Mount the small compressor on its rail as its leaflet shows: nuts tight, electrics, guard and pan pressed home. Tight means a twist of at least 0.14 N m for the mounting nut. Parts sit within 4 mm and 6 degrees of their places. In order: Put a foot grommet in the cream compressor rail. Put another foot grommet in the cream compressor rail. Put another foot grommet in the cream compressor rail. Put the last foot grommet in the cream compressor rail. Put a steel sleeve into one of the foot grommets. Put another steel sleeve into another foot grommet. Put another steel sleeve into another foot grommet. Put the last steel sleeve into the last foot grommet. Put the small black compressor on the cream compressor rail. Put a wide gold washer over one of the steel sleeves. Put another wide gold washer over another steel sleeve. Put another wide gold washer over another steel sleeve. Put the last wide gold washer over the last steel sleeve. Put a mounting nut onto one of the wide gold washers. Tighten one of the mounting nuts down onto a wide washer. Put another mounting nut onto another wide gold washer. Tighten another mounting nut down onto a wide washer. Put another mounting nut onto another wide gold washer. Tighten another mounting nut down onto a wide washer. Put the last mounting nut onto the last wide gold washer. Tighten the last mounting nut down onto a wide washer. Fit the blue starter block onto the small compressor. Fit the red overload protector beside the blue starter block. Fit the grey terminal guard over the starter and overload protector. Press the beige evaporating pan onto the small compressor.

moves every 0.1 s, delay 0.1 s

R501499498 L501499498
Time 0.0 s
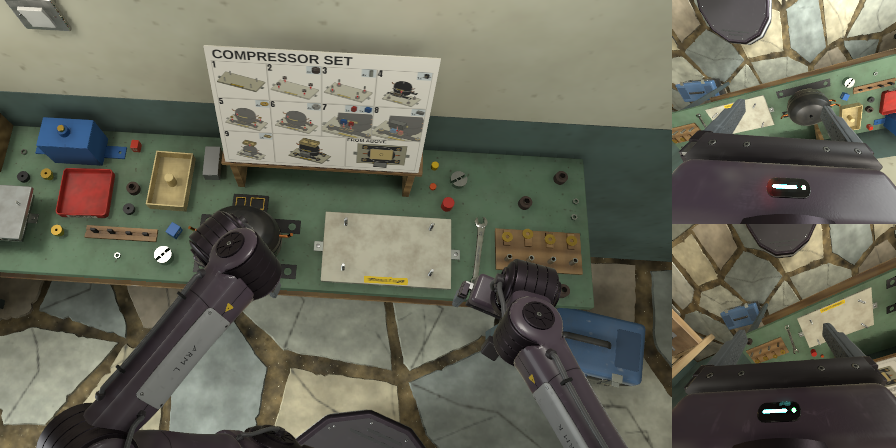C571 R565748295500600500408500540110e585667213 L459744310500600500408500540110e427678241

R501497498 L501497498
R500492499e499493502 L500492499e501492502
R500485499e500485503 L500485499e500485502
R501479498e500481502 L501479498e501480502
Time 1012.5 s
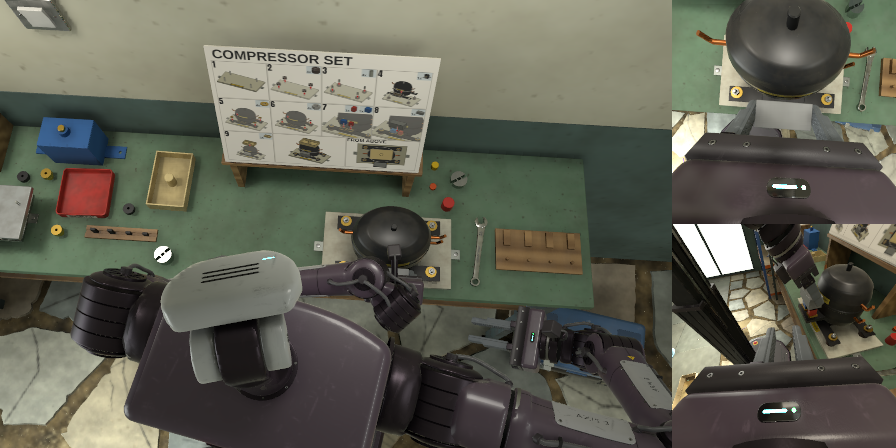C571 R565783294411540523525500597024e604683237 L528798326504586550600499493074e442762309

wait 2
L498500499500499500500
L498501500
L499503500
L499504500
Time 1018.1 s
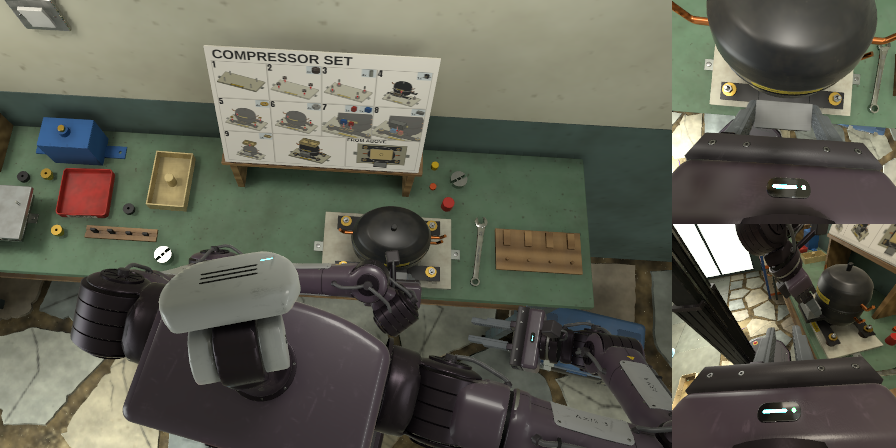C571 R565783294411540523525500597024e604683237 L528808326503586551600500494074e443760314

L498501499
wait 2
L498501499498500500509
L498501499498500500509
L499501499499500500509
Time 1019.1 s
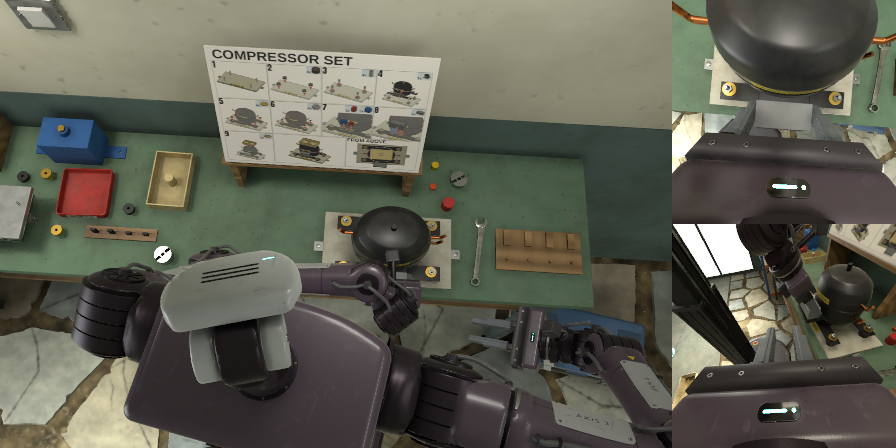C571 R565783294411540523525500597024e604683237 L528808326503586550600500494075e442760314

L498501499499500500509
L498500499500500500509
L498500499500500500509
L498500499500500500509
L498499499500500500509
L498499499500500500509
L499499499500500500509
L498498499500500500509
L498498499500500500509
L498498499500500500509
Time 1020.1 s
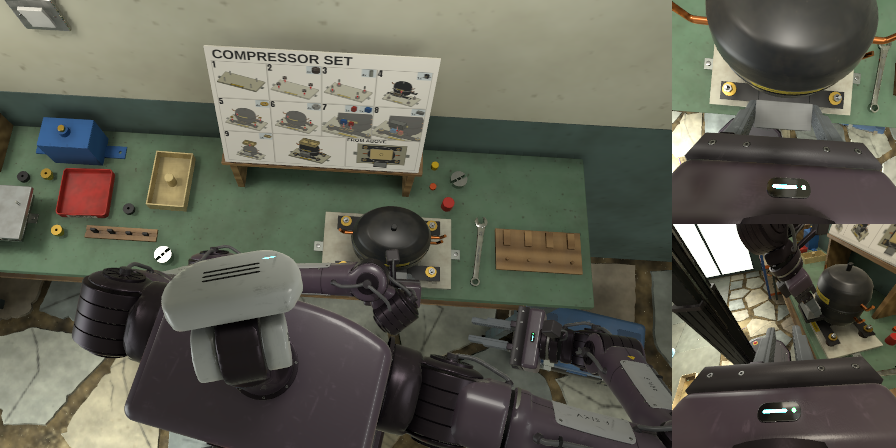C571 R565783294411540523525500597024e604683237 L528808326503586550600500494075e442761314

L498497499500500500509
L498497499500500500509
L498497499500500500509
hold
L498497499500500500509
hold
L498497499501500499509
L498497499501500499509
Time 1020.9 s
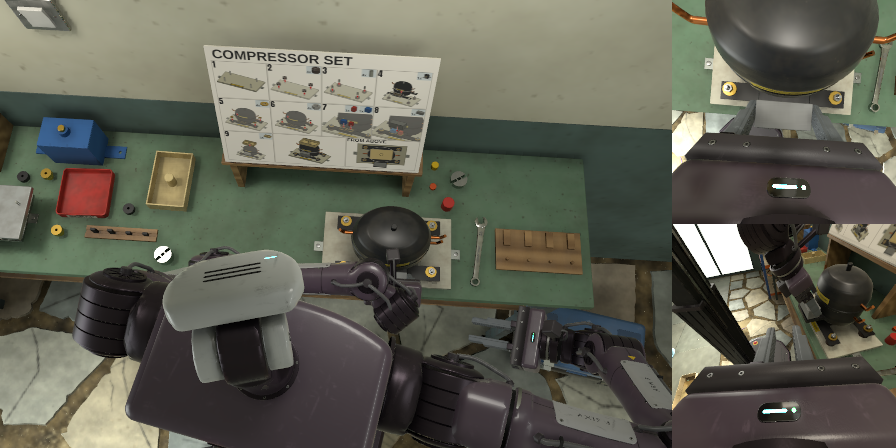C571 R565783294411540523525500597024e604682237 L528808326503587550600500494075e442761314

L498497499500500500509
hold
hold
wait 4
L498497499501500500514
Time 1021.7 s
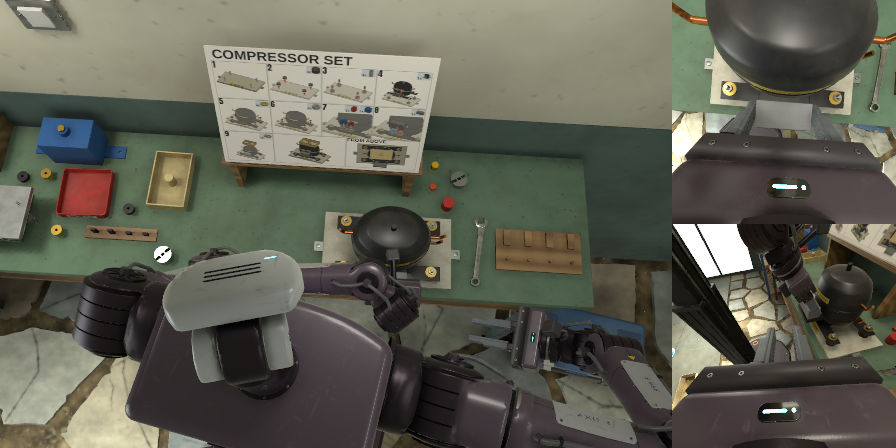C571 R565783294411540523525500597024e604683237 L528808326503587550600500494075e442761313

L498497499501500500508
L499499499
hold
hold
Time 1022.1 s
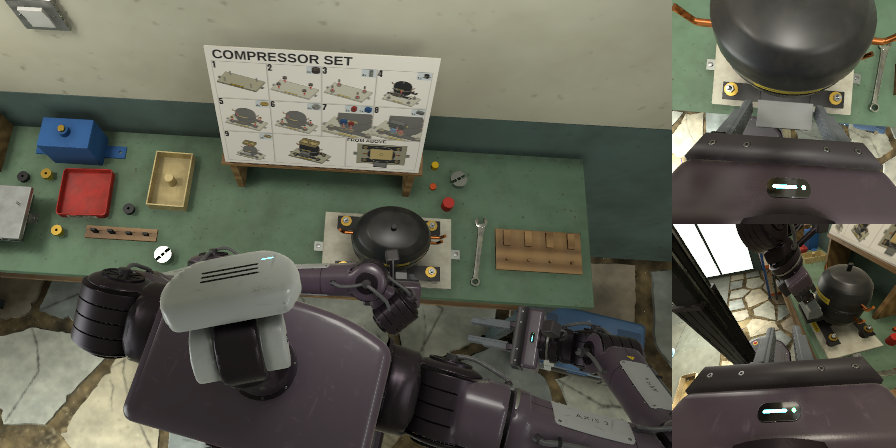C571 R565783294411540523525500597024e604683237 L527807326503586550600500494089e442761313

L499499499500500499504
L499499499
hold
hold
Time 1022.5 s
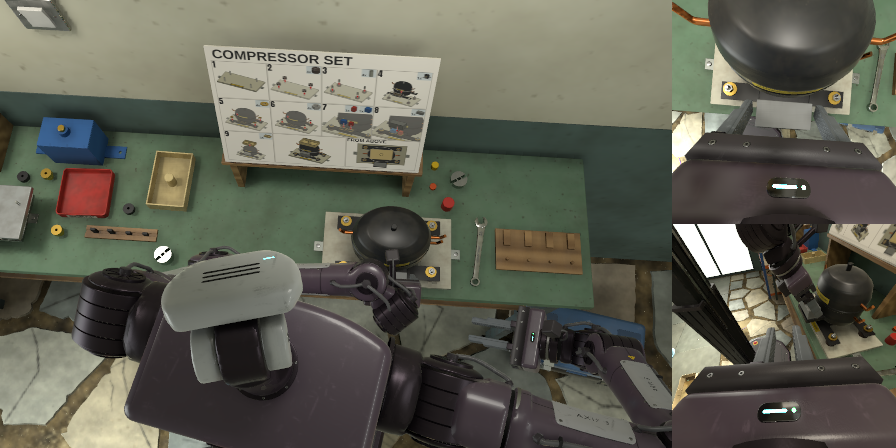C571 R565783294411540523525500597024e604683237 L528807326504586550600499494083e442761314

hold
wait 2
L498496500
L498491499
L498484497
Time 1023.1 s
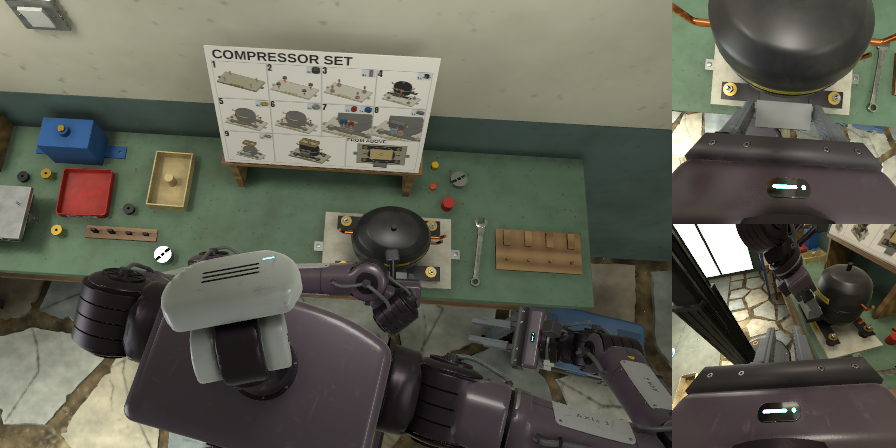C571 R565783294411540523525500597024e604683237 L528806326503586550600499494083e442761313

L496479496
L485480497
L472484500
L462491503
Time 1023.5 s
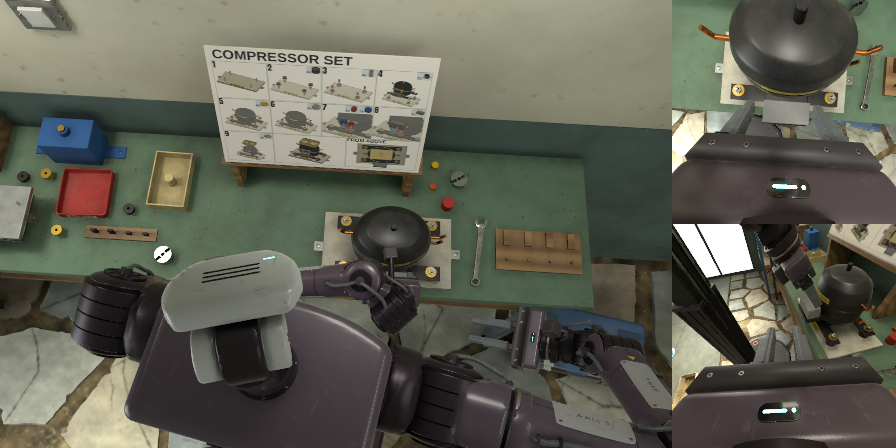C571 R565783294411540523525500597024e604683237 L523798325504587550600499494083e436764307

L457496505500500501492
L455498506
L455499506500500500484
L456499506
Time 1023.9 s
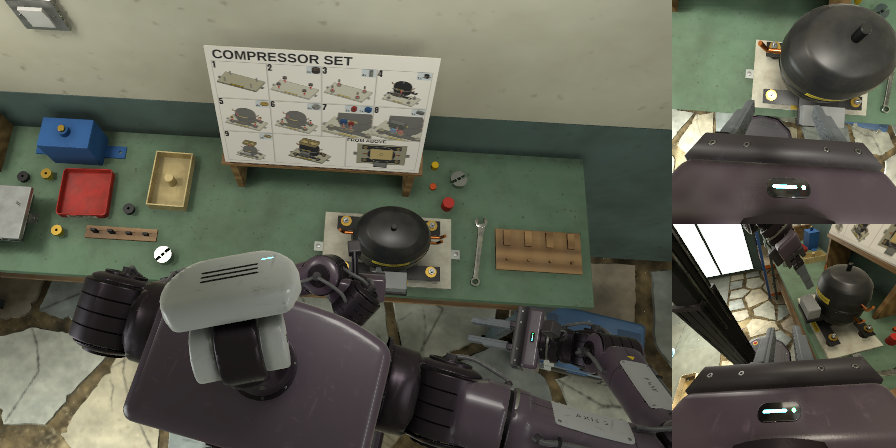C571 R565783294411540523525500597024e604683237 L504796328504587550600500494083e418766303

L457499508501501500477
L458501513
L459503518500500501492
L459503520
